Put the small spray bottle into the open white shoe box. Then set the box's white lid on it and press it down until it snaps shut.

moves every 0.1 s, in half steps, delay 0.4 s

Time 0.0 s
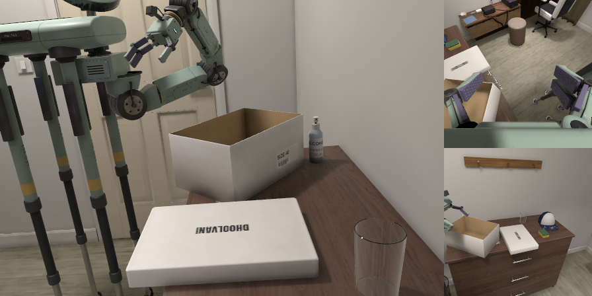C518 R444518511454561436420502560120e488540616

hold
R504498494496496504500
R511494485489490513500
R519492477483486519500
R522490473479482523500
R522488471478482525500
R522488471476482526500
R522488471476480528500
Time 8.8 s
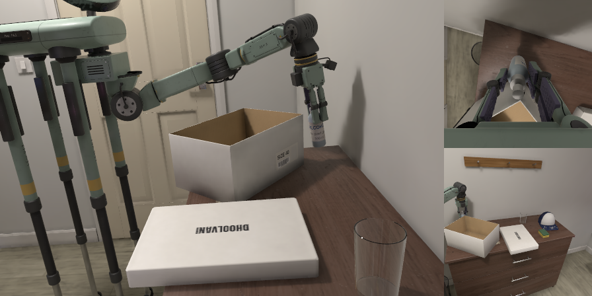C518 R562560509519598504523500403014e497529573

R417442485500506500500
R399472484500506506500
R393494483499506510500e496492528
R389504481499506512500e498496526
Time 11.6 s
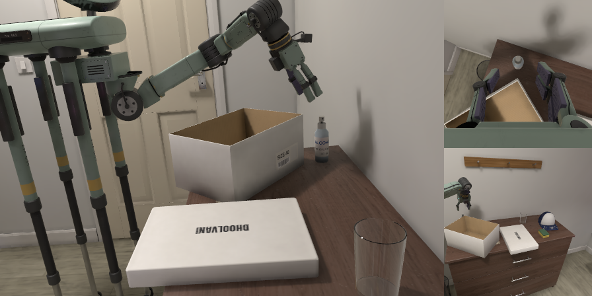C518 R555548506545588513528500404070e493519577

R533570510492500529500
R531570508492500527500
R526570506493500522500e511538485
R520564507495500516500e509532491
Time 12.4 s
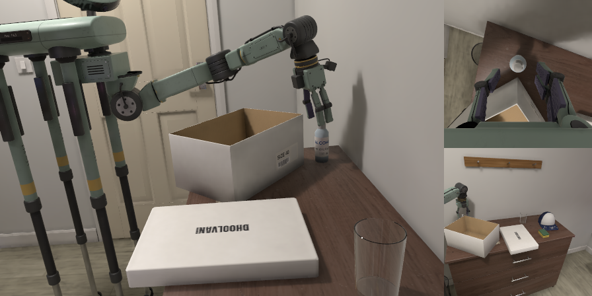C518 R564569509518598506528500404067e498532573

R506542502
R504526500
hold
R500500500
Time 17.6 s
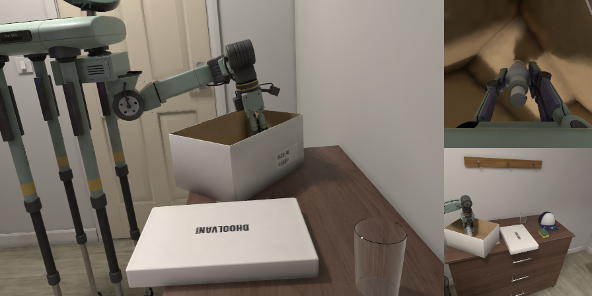C518 R520580501516599502515500401039e497537588

hold
hold
hold
hold
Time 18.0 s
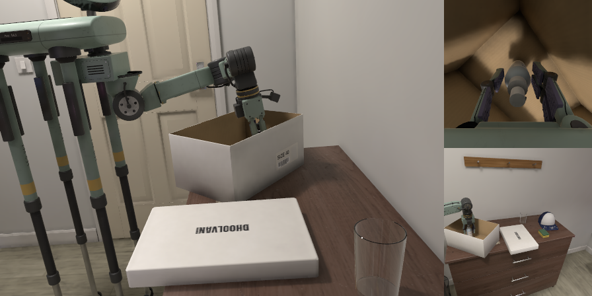C518 R520583501516599502515500401057e498539588

R498466500
R492428499
R486400499e489450487
R482392497e485442485
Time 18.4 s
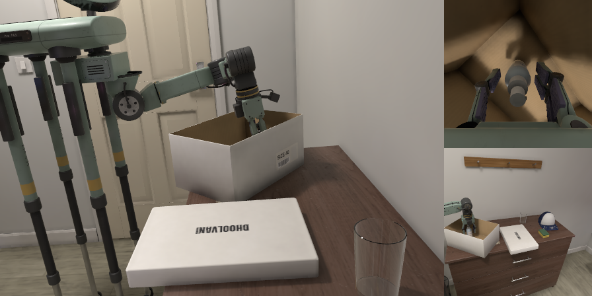C518 R520583502516599502515500401066e498539588

R465392490e483442481
R451406479498498500500e484450475
R443428450490492497500e488460465
R445456421482486493500e493472454
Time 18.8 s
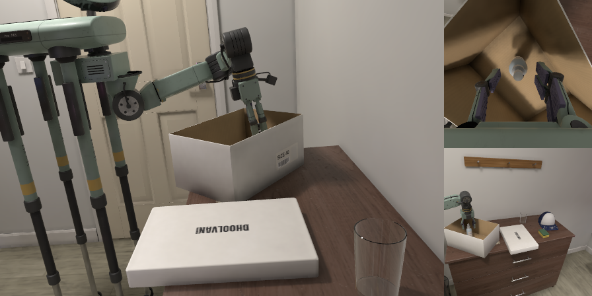C518 R518568501516599502515500401066e497533587

R450474401475482492500e495480446
R453480395473482492500e494484444
R453482393473482490500e492484440
R455482395473482490500e490486440
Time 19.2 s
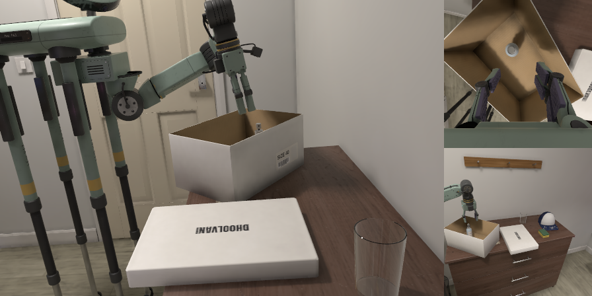C518 R508551494518598498518494402066e494522581

R453482393471482490500e492498430
R453484395471482490500e493512426
R449490395469482488500e491512424
R445496395469480486500e489520417
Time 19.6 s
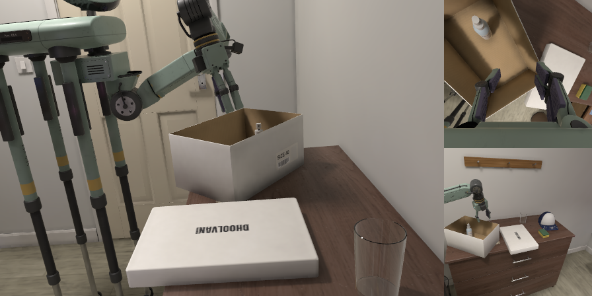C518 R498546472526595483530476408066e492518569

R441502397469480484500e483516417
R442508401471482484500e475510419
R438514408471482482500e473522416
R434520408469482480500e466524412
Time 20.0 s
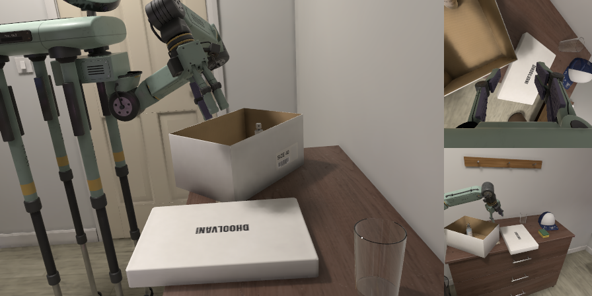C518 R487543448538586467540453421066e489519549

R432528414469482478500
R433532422470482476500
R427540426472484476500
R427546430472484474500
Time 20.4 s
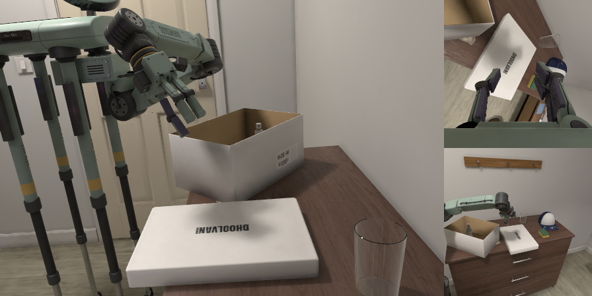C518 R476545430551575458543436436066e485522536

R428550436472484474500
R426552441472484474500
R426554441474484474500
R426556441474484472503e393546419
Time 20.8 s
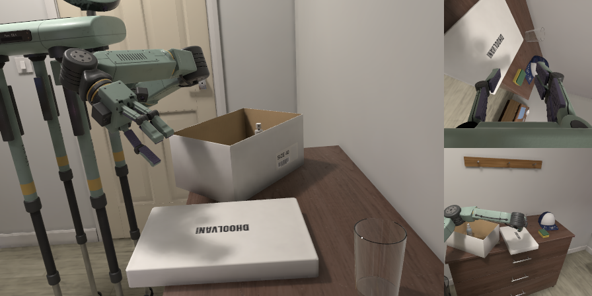C518 R461552414568556453537418456066e475525518

R428554444476484473503
R428552446476484473503
R439544454479488477495
R452536465483492481500
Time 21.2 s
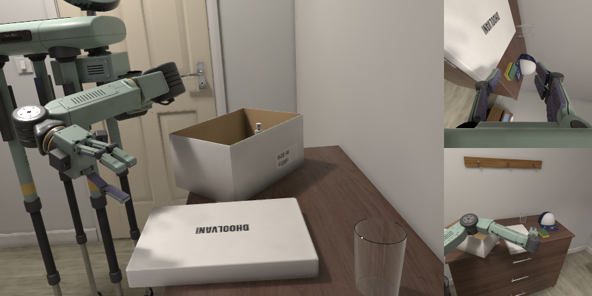C518 R445564400584530454523405480066e452535495

R475520482491496489500
R490510493498498496500
hold
R502502500
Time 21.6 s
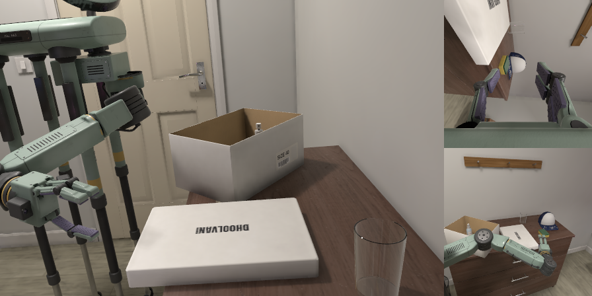C518 R433572391591511459509401495067e434545486

hold
hold
hold
hold
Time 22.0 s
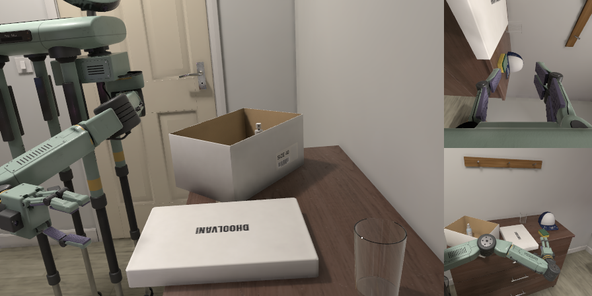C518 R430574389592507460506400497064e427549484

R500500500
Re508522499
Re514546499
Re516556499
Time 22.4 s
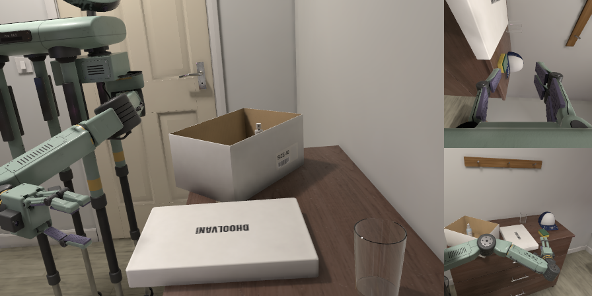C518 R431574389591507460506400497064e427549484

hold
R500500500
hold
hold
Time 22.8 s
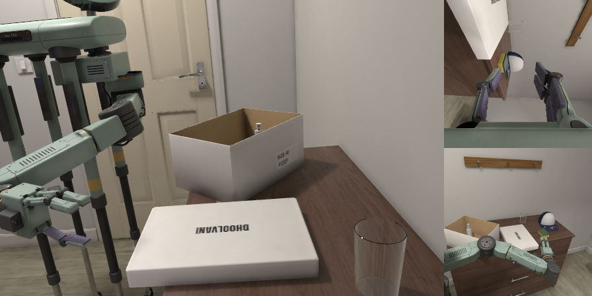C518 R431574389591508460507400497064e429554484

hold
hold
hold
hold
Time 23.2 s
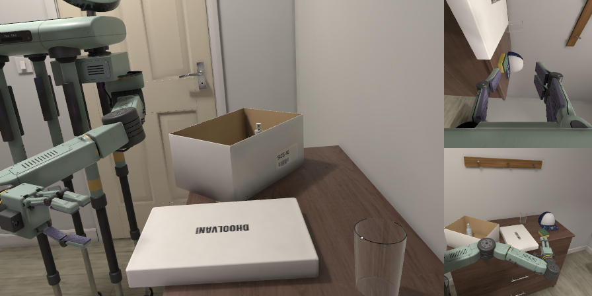C518 R431574389591507460507400497064e430558484

hold
hold
hold
hold
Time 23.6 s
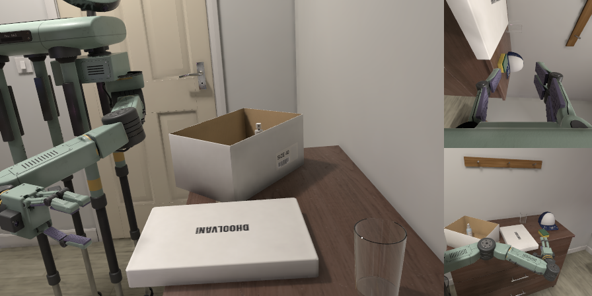C518 R431574389591507460507400497064e429558484

hold
hold
Re495630510
Re442742534
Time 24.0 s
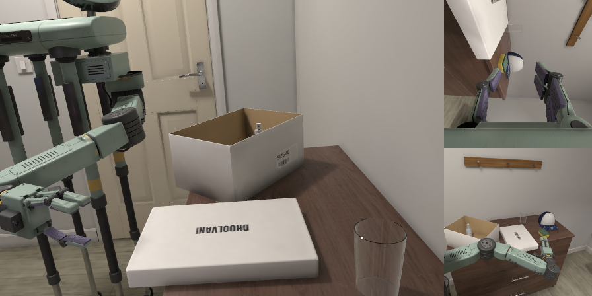C518 R431574389591507460507400497064e429558484

Re353780559
R535506514
hold
hold
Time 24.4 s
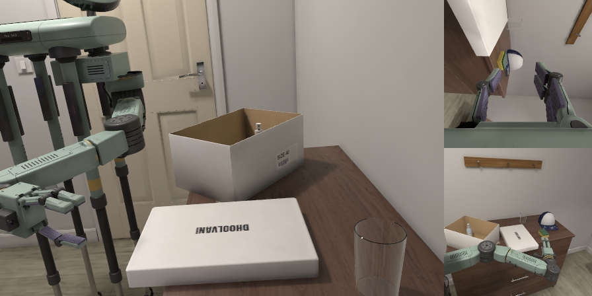C518 R428573388590508458508400497064e429562484

hold
hold
hold
hold
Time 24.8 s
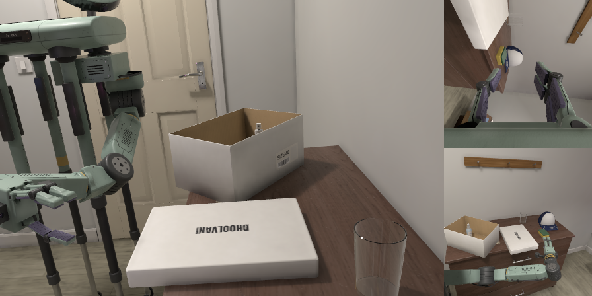C518 R429572388590510458510400498064e414591489

hold
R509528515500494500500
R518558529500486500500
R527584540500480500500
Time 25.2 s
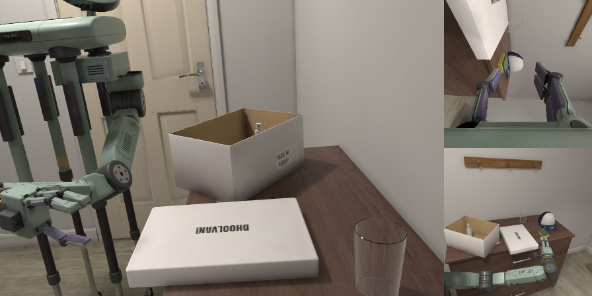C518 R431574389591507460507400497064e411597491

R529586544500478500500
R531580542500480500500
R532564530500484500500
R531540516500490500500
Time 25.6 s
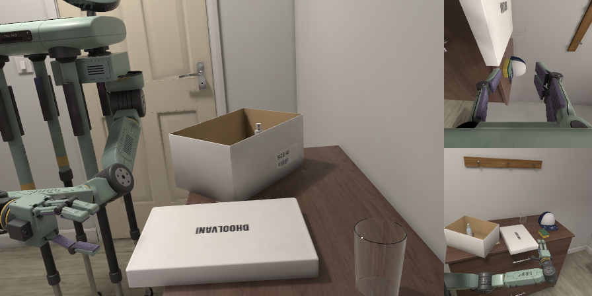C518 R433582393594507466507400497064e411600493

R535524508500494500500
R534510500500496500500
R532504496
R520500495
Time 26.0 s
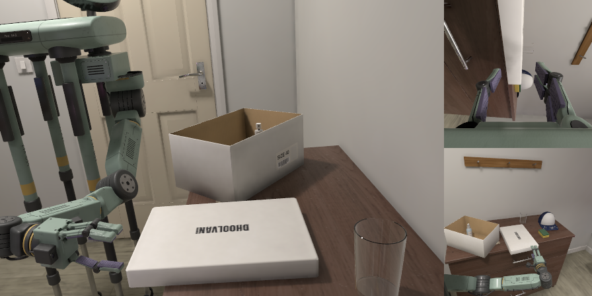C518 R439597400597507478507400499064e412607497

R508500497
hold
hold
R498498502
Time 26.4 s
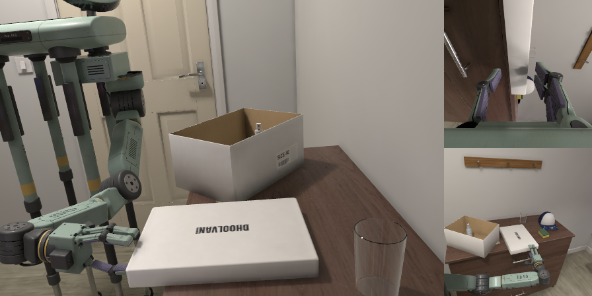C518 R446599400598507480507400499064e415607497

R498496504500500500460e494506504
R498496502500500500460
R498498500500500500460
R500500500500500500460
